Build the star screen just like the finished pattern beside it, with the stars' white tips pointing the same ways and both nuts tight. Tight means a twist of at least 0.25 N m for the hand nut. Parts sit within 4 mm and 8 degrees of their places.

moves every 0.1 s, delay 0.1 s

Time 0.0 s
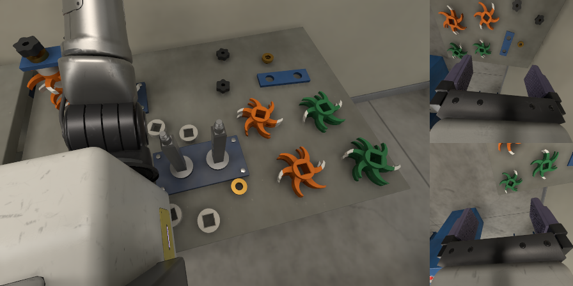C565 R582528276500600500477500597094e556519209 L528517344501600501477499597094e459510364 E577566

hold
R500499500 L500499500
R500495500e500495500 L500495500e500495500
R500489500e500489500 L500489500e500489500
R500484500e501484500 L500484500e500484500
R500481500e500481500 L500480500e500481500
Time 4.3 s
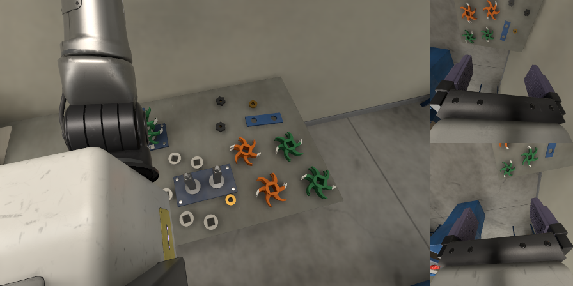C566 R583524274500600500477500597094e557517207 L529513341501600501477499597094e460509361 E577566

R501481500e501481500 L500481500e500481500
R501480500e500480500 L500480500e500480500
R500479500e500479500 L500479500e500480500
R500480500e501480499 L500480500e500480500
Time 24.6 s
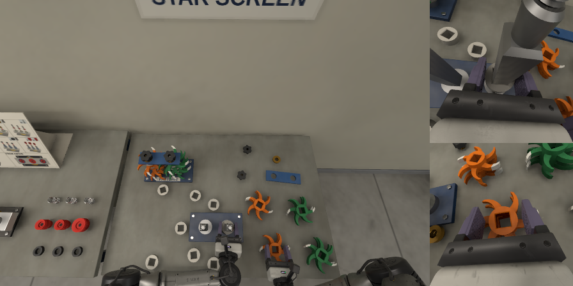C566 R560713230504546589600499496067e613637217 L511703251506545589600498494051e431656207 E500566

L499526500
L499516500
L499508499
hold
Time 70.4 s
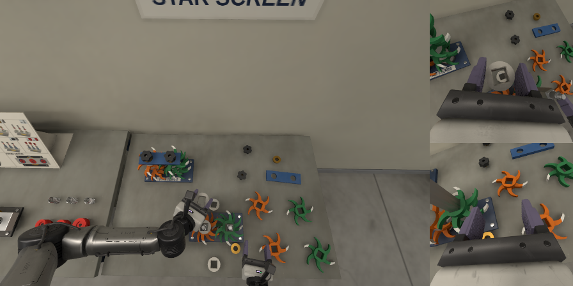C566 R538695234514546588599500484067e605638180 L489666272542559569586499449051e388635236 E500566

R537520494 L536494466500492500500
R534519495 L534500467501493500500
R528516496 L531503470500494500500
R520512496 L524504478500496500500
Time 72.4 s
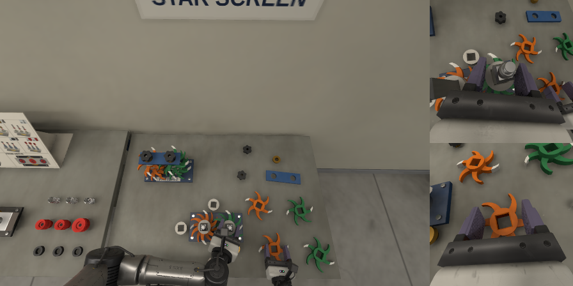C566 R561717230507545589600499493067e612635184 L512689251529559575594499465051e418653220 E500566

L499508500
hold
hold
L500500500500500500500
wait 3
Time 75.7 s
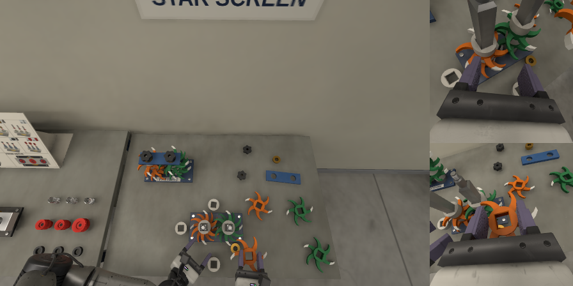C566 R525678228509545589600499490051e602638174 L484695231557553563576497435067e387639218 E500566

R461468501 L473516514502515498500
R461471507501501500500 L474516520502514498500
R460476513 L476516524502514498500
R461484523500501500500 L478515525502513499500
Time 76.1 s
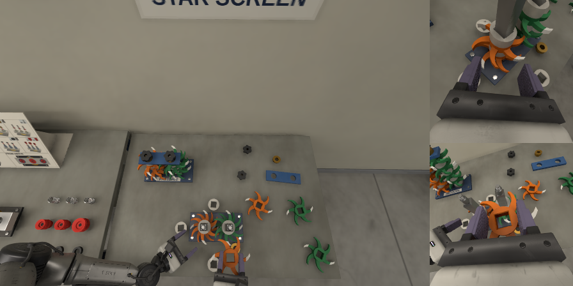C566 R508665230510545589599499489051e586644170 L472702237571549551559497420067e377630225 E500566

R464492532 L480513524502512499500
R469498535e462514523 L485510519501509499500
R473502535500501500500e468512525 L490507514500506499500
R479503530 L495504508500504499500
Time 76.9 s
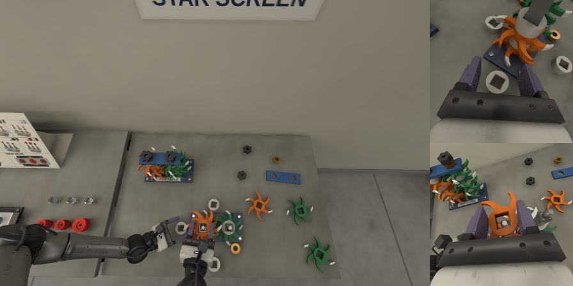C566 R487663251512545588599499487051e558653182 L463708248580546538543498410067e375624236 E500566

hold
R500502500
R500511500 L499503500500499500500
R500521500 L499507500
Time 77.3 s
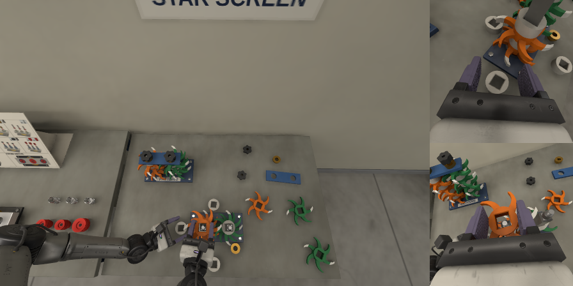C566 R487664251512545588599499487051e558653182 L463708248580546538544498410067e375624236 E500566

R500525500 L500510500500499500500
R500525499 L500512500500498500500
R500528499 L499514500
R500533499 L499514500
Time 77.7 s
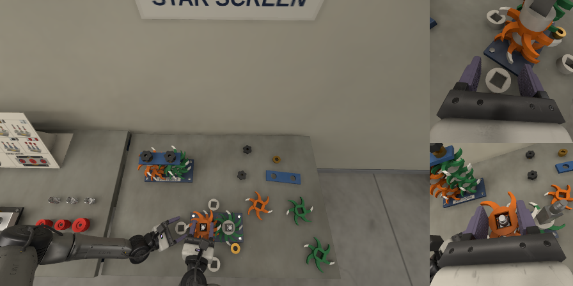C566 R487675251512545588599499487051e559653183 L462713248579546540546498411067e377626235 E500566

R500535500 L500512500
R501533500 L500511500
R500525500 L500508499
R500516500 L500505500
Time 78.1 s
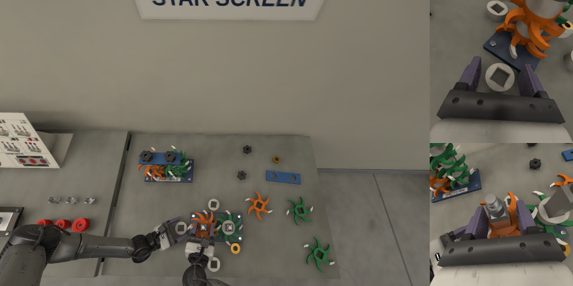C566 R487690251512545589599499487051e559654185 L462718248579546540546498411067e381629235 E500566

R500508500 L500503500
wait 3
R500500500500500500500
hold
hold
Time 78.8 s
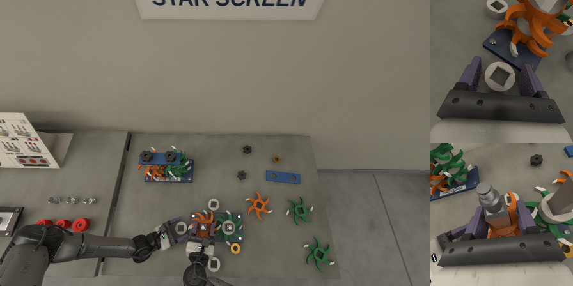C566 R487692251512545588599499487051e558654186 L462719248579546540546498411067e382630235 E500566

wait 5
R500500500500500500516 L500500500500499500477
hold
hold
hold
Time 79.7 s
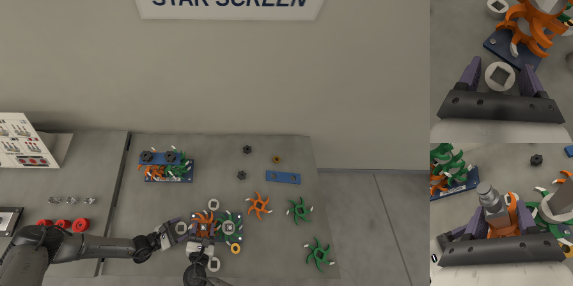C566 R487692251512545588599499487056e558654186 L462719248579546540546498411067e382630235 E500566

hold
hold
hold
hold
R500499498 L500498500500500500492
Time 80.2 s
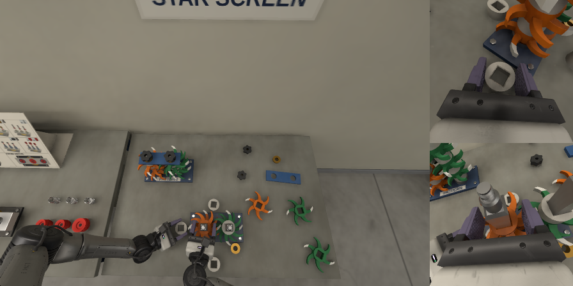C566 R487692251512545588599499487067e558654186 L462719248579546540546498411051e382630235 E500566

R498495488 L500491500
R498490477 L500481500
R505486468 L499470499500501500500
R517486466 L500462500
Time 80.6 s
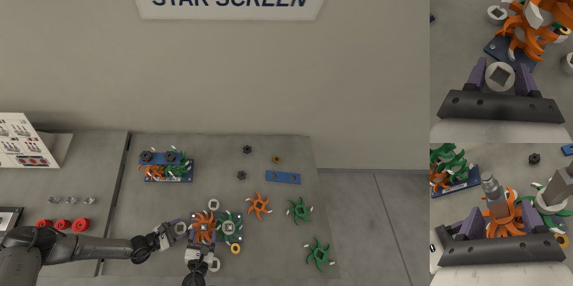C566 R487689244512545588599499487067e559653182 L462713248579547540546498411051e379628234 E500566

R534491475 L501458500
R546496485 L501457499
R551499490 L501458500501501499500e481477497
R551501492 L500458500e483477499
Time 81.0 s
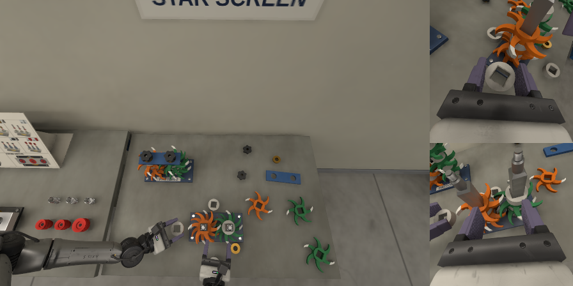C566 R503686234512545588599499487067e573649174 L462695248579547540546498411051e368618231 E500566

R551503498 L500458501500501500500
R551505503500501500500e545485506 L501459500
R550506508e543484511 L504459501500501499500
R549508512 L508460501500502499500
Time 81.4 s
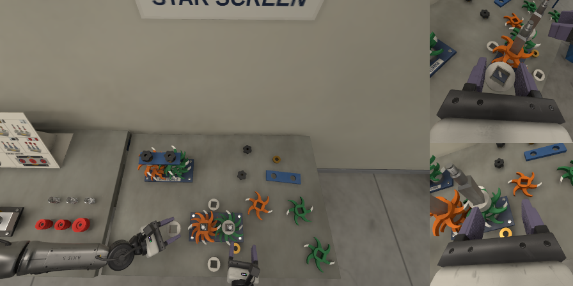C566 R525687234512545588599499487067e594642174 L462676248579547539545499411051e361608230 E500566

R547510516 L518465501
R546512519 L528473501500501500500
R546513523 L537485502
R545513524 L540496503500501500500
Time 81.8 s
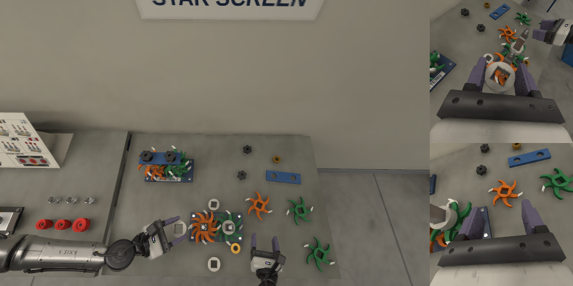C566 R546692242512545588599499487067e610635180 L472663248580547537543498410051e361605235 E500566

R544513524 L537503502e531524530
R543513523 L531505501500501500500
R543513524 L523504501
R543513523 L515503501
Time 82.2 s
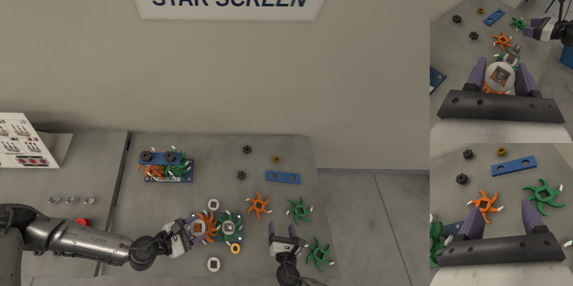C566 R565698253512545588599499487067e620629187 L487664249581546536541498409051e373615247 E500566

R543513523
R542513523e513489517 L501500500
R540513522
R537512520
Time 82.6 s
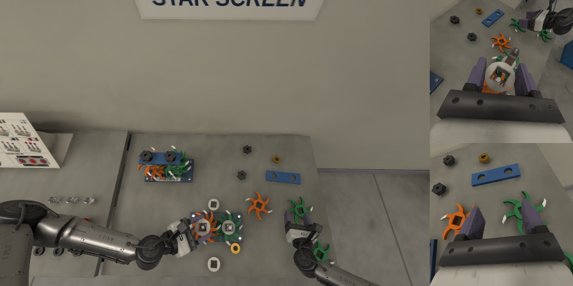C566 R584704263512545588599499487067e627623194 L490664249581546536541498409051e377617249 E500566

R528509514
R518505508
R508503503
hold
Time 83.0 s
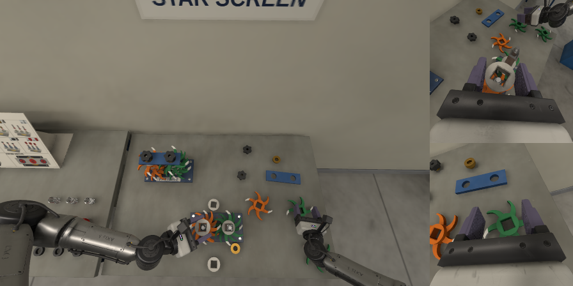C566 R595707269512545588599499486067e629621198 L490664249581546536541498409051e377617249 E500566

R500500500
hold
R500500500 L500502500
R500503499500499500500 L500511500
R500507499500498500500 L499519500
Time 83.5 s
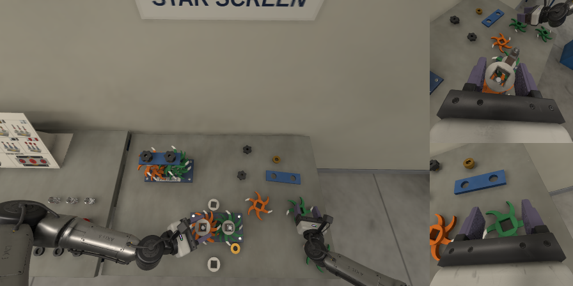C566 R596707269513545588599499486067e629621198 L490665249581546536541498409051e377617249 E500566

R500511500500496500500 L499522500
R500513500500496500500 L499523500500499500500
R501513501500497500500 L500525500
R500514500500498500500 L500526500
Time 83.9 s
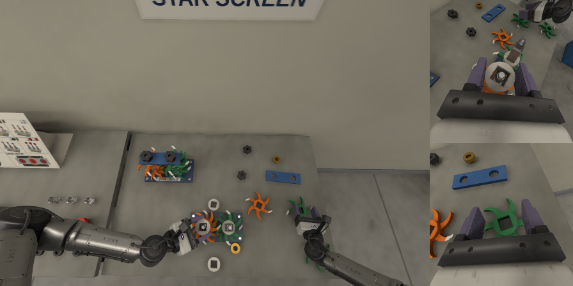C566 R596712269508545589600499491067e628623199 L489674250581546536542498409051e378621246 E500566

R500512499 L500526501
R499510499 L499525501
R500508500 L500520501e506508496
R500505501 L500514501e504505499
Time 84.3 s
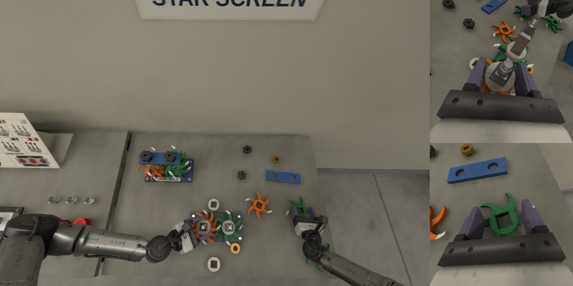C566 R596717268507545589600499493067e625626199 L490685250581546536542498409051e381626241 E500566

R500503501 L499507501
R500501500
hold
hold
L500500500500500500500
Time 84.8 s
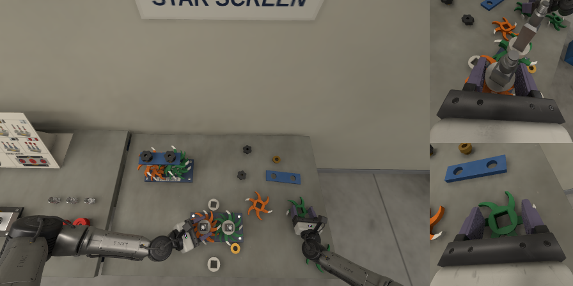C566 R596718269507545589600499493067e624627200 L490688249581546536542498409051e382628241 E500566

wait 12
R500501500499500500477 L500500500500500500516
hold
hold
hold
hold
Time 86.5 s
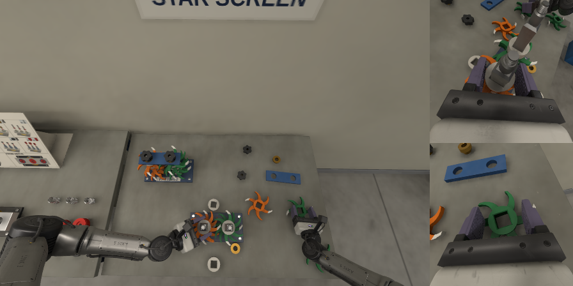C566 R596718269507545589600499493065e624627200 L490688249581546536542498409051e382628241 E500566

R499501499
R499501499500500500500
hold
R498495499500500500492 L496498498
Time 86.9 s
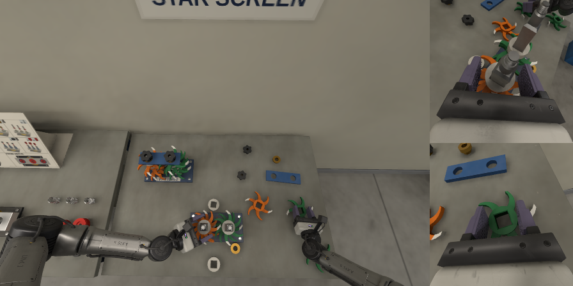C566 R596718269507545589600499493051e624627200 L490688250581546536542498409067e382628241 E500566

R497484499 L489496495
R491472499 L481492491
R480465496500501500500 L474488489500499500500
R469463494500502500500 L468490492500495500500
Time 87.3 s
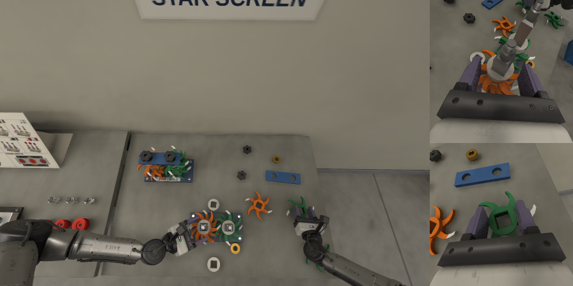C566 R593709268507546589600499493051e628623198 L484686247581546537542498409067e377625239 E500566

R463465492501502500500 L467496497500491500500
R463466493501502500500 L470503502500488500500
R462467493501502500500 L474506505500486500500e491495486
R461467493501502500500 L476508506500486500500
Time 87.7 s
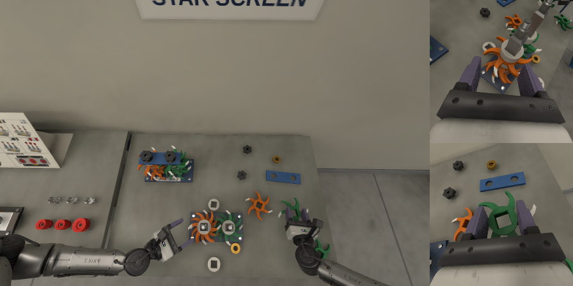C566 R577694265510546588599499489051e630620195 L470685246574547548555498416067e368619230 E500566

R461467492500502500500 L475509507501486500500
R461467492500502500500e488513496 L475509506501486500500
R462467493501502500500 L476508505500487500500
R462467494501502500500 L476508506500487500500
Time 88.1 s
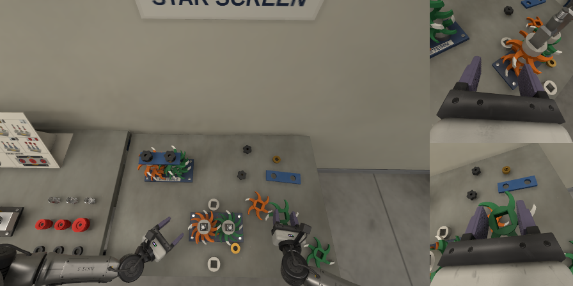C566 R560679261513545588599499486051e625625192 L459688248563546563571498430067e366618224 E500566

R461468492500502500500 L475508506500486500500
R459471491500502500500 L474508505500486500500
R457476491501502500500 L474508505500486501500
R454482491501502500500 L476508505500487501500
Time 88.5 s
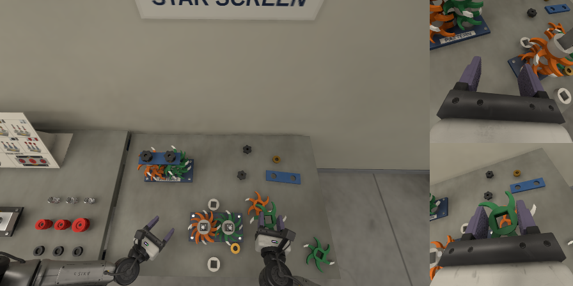C566 R542666257516545588599499483051e614634189 L448692251549546574584498446067e365617220 E500566

R452489491500502500500 L479507504500489500500
R453496491500502500500e451523495 L484505503500491500500e500500499
R455502491501502501500e454518497 L489503503500493500500
R463504493 L495502503
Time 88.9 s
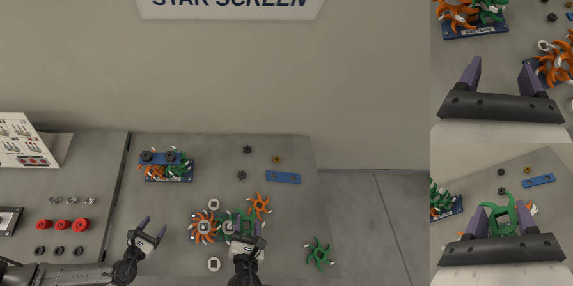C566 R521662253519545587598499480051e593646185 L440695252536546581592499460067e364617218 E500566

R473504494500501500500 L498501500500499500500
R485502496
R494501499
hold
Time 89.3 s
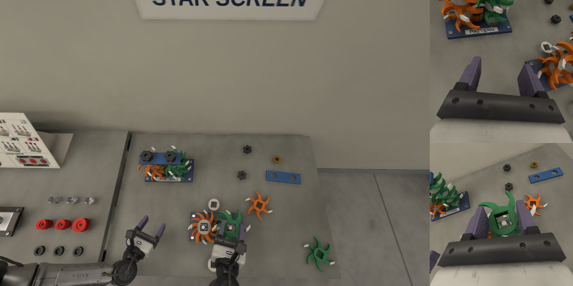C566 R511663251520545587598499478051e580650183 L439695253534546582592499462067e364618218 E500566

hold
hold
R500509500
R501519500
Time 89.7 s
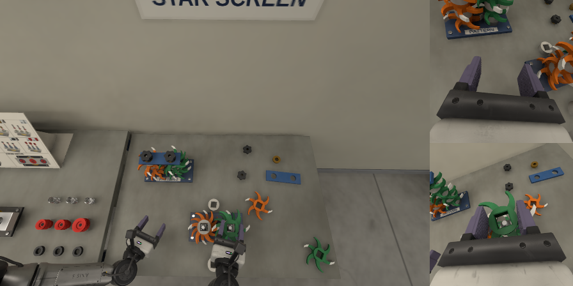C566 R511664251520545587598499478051e580651183 L439695253534546582592499462067e364618218 E500566

R501523500
R500523500
R500524500
R500525500
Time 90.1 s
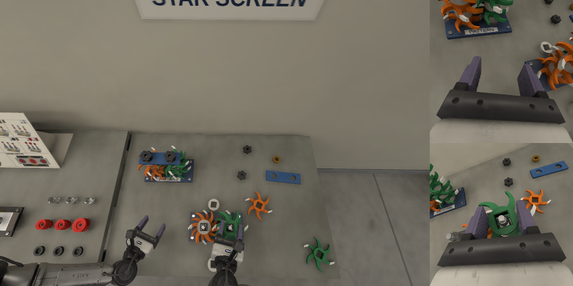C566 R511674251520544587598499478051e580650184 L439695253535546582592499462067e364618218 E500566

R501527500
R500526499
R500521499
R500514500e500502505
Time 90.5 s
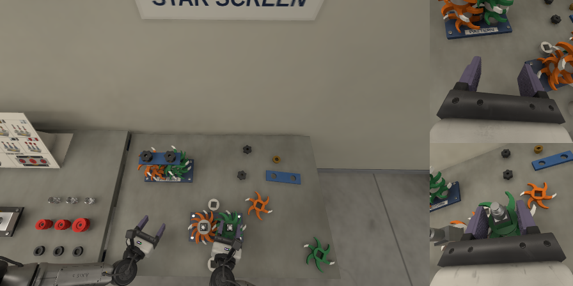C566 R511685251520544587598499478051e579651185 L439695253534546582592499462067e364618218 E500566

R500506500
hold
hold
R500500500
hold
R500500500500500500500
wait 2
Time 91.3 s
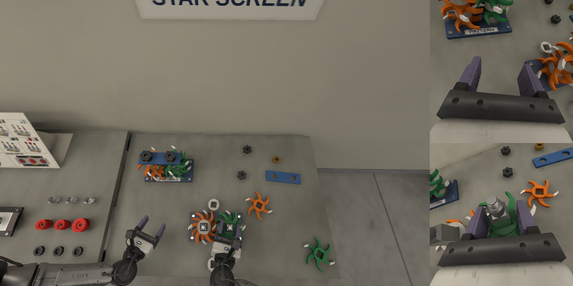C566 R511687251520544588598499478051e579651186 L439695253535546582592499462067e364617218 E500566

hold
hold
hold
R500500500500500500516
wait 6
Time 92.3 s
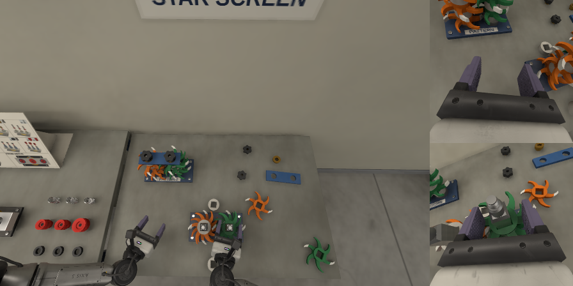C566 R511687251520544588598499478067e579651186 L439695253535546582592499462067e364617218 E500566

R498497493499500500500 L504502496499499500500
R496492482 L509504490499498500500
R498487469499498500500 L517505481499497500500
R504485459499496500500 L524507474498496501500
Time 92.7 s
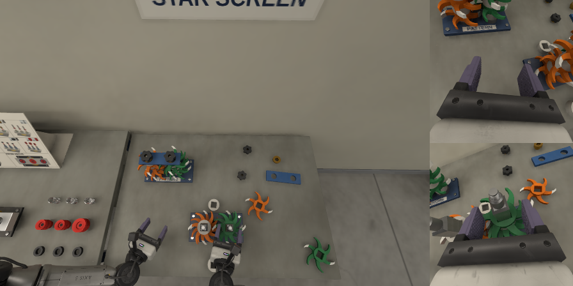C566 R510685245520545587598499479067e579651183 L441696250533547582593498464067e366619217 E500566

R518488462499492500500 L529508471497495501500
R533494474498488500500 L531508470497494501500
R541498497497486499500e560477513 L532508471498494500500
R542500520497486499500 L533508473498494500500
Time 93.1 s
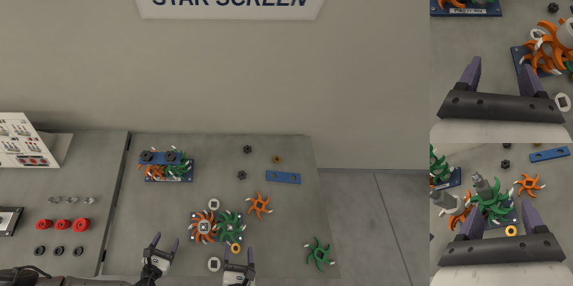C566 R520681232507548588600498493067e593644177 L454699237526551582596498471067e374630211 E500566

R537504535497486500500 L533507477497495501500e531525487
R534508538497486500500 L535507479497495501500e533524488
R530514538497486499500 L536507480497494501500e535523485
R525520539496486499500 L538507481497494501500e537521484
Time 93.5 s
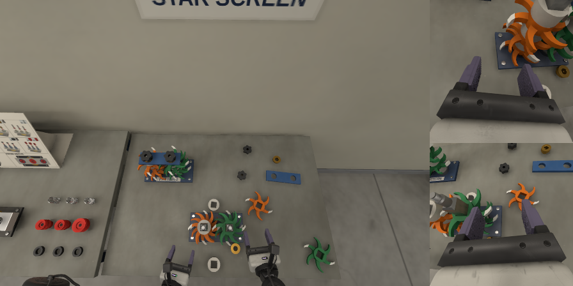C566 R538684248486552584598497517067e620631194 L472703226517554582598498481067e392643203 E500566

R520527539496487500500 L539508483497495500500e539519485
R515533538497487500500 L539507486497495500500e540517486
R511535535497487500500 L537506487497495501500e539514487
R509533533497488499500 L534506488498495501500
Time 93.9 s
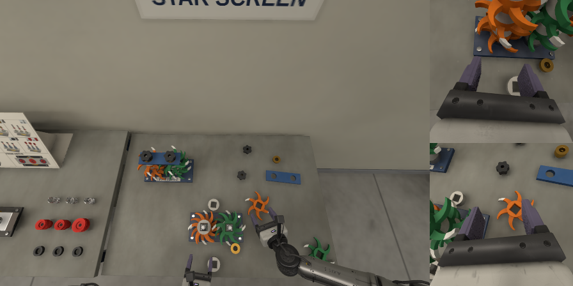C566 R544696263472556578594498535067e624628205 L487706220511557581599498488067e405650198 E500566

R507528527497490499500 L527505491498497500500
R504521518498493500500 L518503494498498500500
R501512510499496500500 L509502497
hold
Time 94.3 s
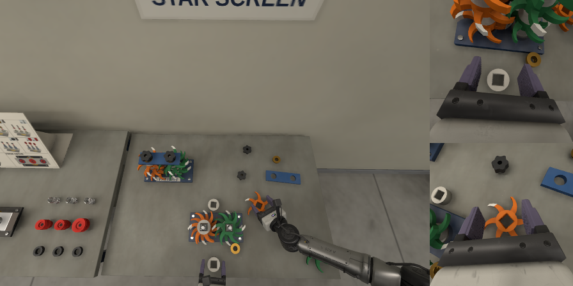C566 R547707274462558572588499547067e623629213 L497708216507559580600499493067e418653194 E500566

R501501500 L500500499500500500500
hold
L500500500
L500503500500502500500
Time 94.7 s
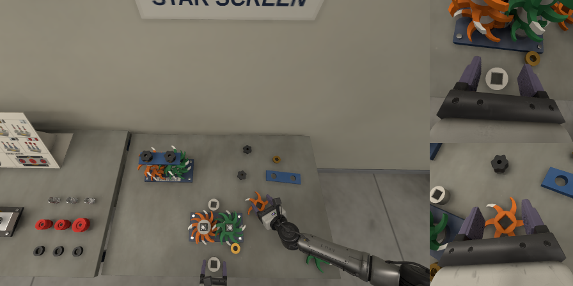C566 R547708274462559571588499547067e622629214 L498708216506560580600499493067e419653193 E500566

L499508500500505500500
L499514500500507500500
L499519500500509500500
L500521500500507500500
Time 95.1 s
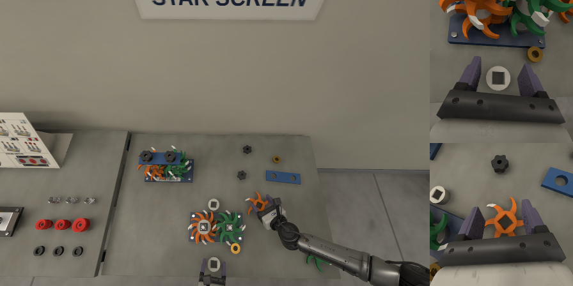C566 R547707274462559571588499547067e622629214 L498712216513560579599499485067e418653195 E500566

L500519500
L501512500
hold
hold
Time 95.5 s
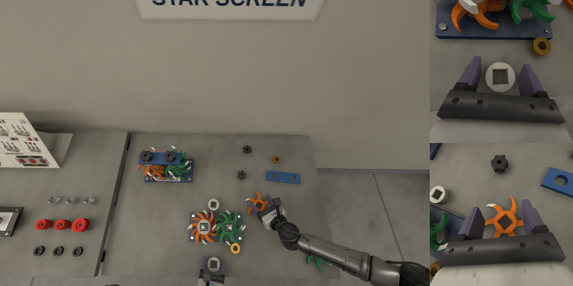C566 R547707274462559571588499547067e622629214 L498719216516559579598499480067e420654196 E500566

L500500500500500500477
hold
hold
hold
hold
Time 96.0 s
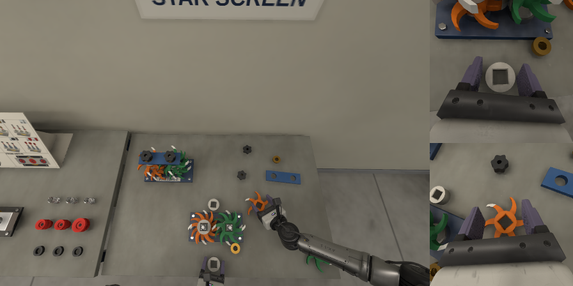C566 R547707274462559571588499547067e622629214 L498719216516559579598499480058e420654196 E500566

hold
hold
L500492500500500500492
L500480500
